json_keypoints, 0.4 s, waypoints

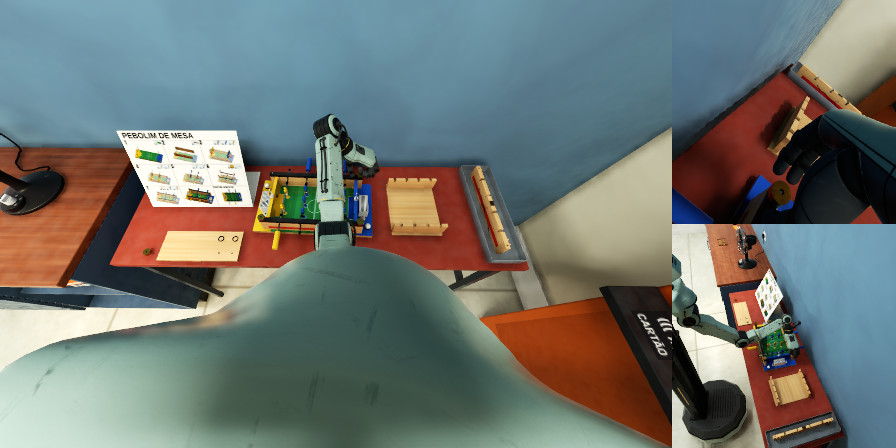R 702 19 108, 0 0 -100, 21 -98 0, 40, tips 18 27 148, 31 85 150, 8 86 149, -13 49 78. Base. Head 10 62. Camera 94 11 807, 46 8 -88, 17 -99 0
{"arm": {"points": [702.5, 19.5, 227.6, 696.3, 48.3, 107.4, 708.6, -10.2, 107.7], "thumb": [18.4, 26.8, 148.2], "index": [31.2, 85.2, 149.7], "middle": [8.3, 86.1, 149.4], "ring": [-13.3, 49.4, 77.7]}, "base": [0.0, 0.0, 0.000], "head": [0.173, 1.083]}

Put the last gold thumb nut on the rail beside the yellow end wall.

{"arm": {"points": [702.2, 20.4, 239.0, 695.6, 50.6, 118.9, 708.8, -10.7, 119.2], "thumb": [19.8, 24.9, 148.2], "index": [31.2, 87.2, 149.7], "middle": [8.3, 87.1, 149.4], "ring": [-13.4, 48.8, 79.1]}, "head": [0.174, 1.083]}
